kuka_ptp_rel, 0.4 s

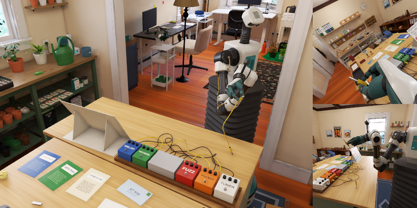R joints 26 13 134 -37 -102 98, 435 -399 416, 90 -19 -40, -21 -98 -1, 2, tips 15 34 124, 16 58 126, 7 44 64, -10 42 57, -21 41 52. Torso joints 430. Base. Camera 1366 -1306 1051, -80 37 -48, 42 91 0

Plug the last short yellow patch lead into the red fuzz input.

PTP_REL {A1 -9.72, A2 15.04, A3 -0.07, A4 7.87, A5 -4.15, A6 16.53}
GRIP(0.2)
SET_thumb({thumb_x -0.1, thumb_y 1.2, thumb_z -0.6})
